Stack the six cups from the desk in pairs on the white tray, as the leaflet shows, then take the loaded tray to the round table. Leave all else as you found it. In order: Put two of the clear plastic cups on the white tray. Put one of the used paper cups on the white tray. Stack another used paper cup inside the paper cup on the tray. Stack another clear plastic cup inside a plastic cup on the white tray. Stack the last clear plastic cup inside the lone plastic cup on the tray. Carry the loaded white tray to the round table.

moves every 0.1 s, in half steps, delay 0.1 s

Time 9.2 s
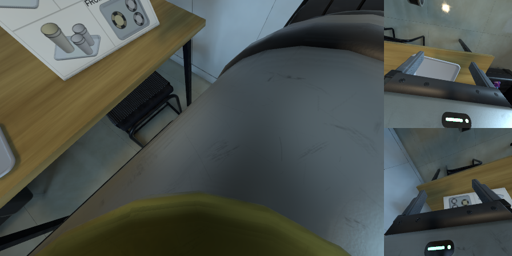C569 R489527354500600500432500426110e559482338 L379549215500600500432500426110e410501151 E453569

hold
E508490
E528465
E554432
E579401
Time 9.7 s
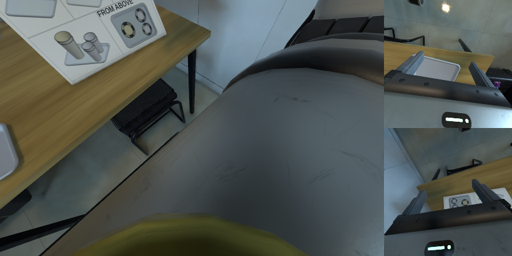C562 R501529352500600500425500433110e568484329 L377550226500600500425500433110e402502158 E459562

E594382
E596380
E584395
E559426
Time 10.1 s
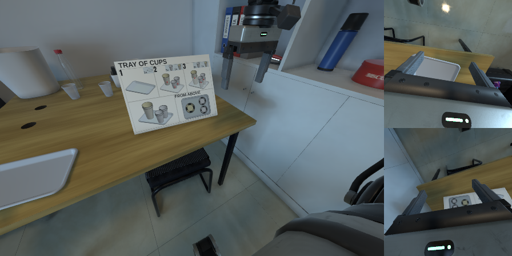C533 R546537337500600500405500468110e600492290 L383559269500600500405500468110e379511198 E482533

hold
hold
hold
hold
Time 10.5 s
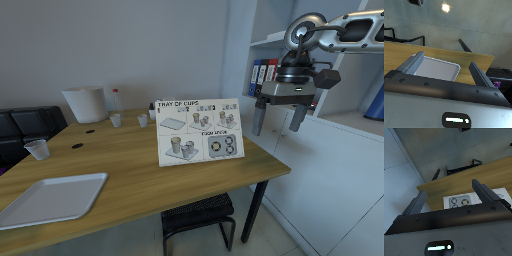C525 R558540331500600500402500479110e606495278 L388562281500600500402500479110e376514211 E488525

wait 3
E493501
E472504
E442509
E409513
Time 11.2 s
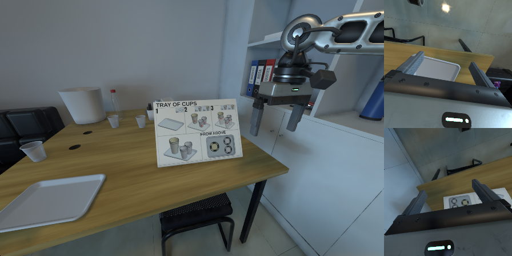C525 R551540334500600500404500472110e602495284 L385562274500600500404500472110e378514203 E484526

E381517
E362520
E355521
E359521
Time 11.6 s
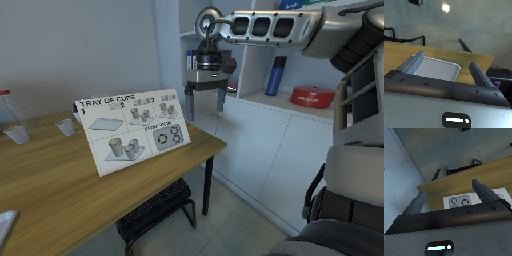C530 R493538346500600500430500428110e562494328 L378560211500600500430500428110e407512145 E455530

E375519
E401515
E436509
hold
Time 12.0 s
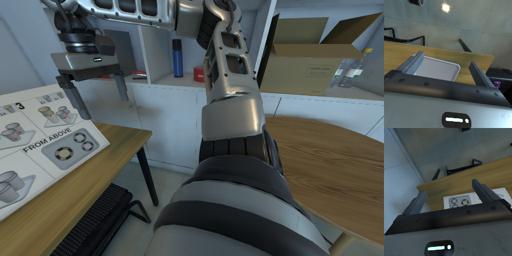C534 R435537326500600500476500403110e504492345 L404558152500600500476500403110e463511110 E424534

hold
hold
hold
hold
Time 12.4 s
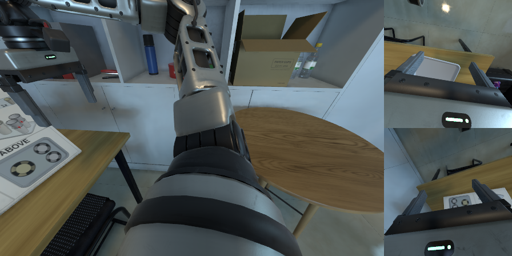C535 R428537321500600500483500401110e496492345 L410558145500600500483500401110e472510108 E420535

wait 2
E506500
E522500
E547500
E575500
E602500
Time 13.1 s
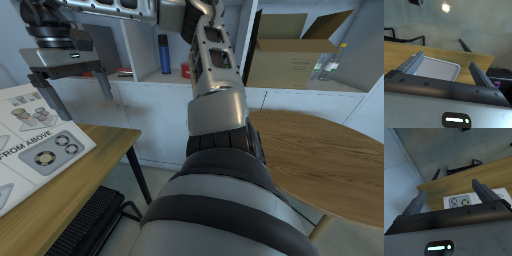C535 R445537332500600500467500406110e515492345 L397558161500600500467500406110e452510114 E430535

E625500
E644500
E658500
E667500
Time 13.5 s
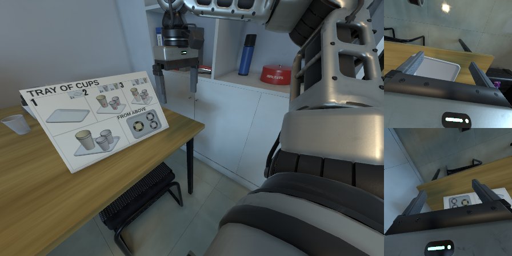C535 R512537346500600500419500441110e577492317 L377558232500600500419500441110e395510162 E464535

E670500
E667500
E658500
E643500
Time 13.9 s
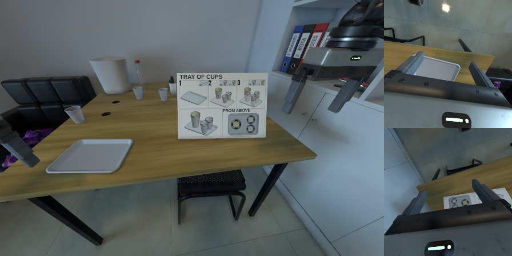C535 R587537309500600500401500511110e616492243 L410558316500600500401500511110e377510252 E507535

E623500
E599500
E571500
E542500
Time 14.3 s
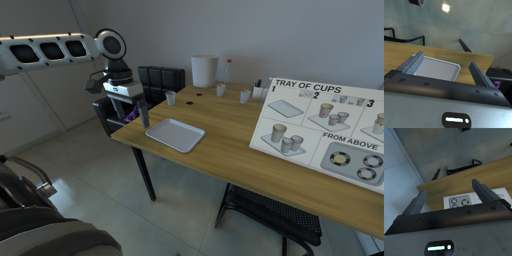C535 R614537260500600500417500555110e609492189 L460558348500600500417500555110e401510307 E534535

hold
hold
hold
hold
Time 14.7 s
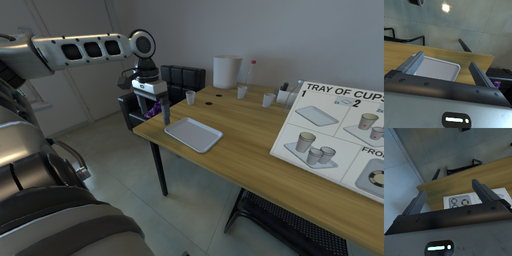C535 R616537252500600500421500561110e605492181 L468558351500600500421500561110e407510314 E538535

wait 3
B500500503
B501500508
B501500514
B501500521
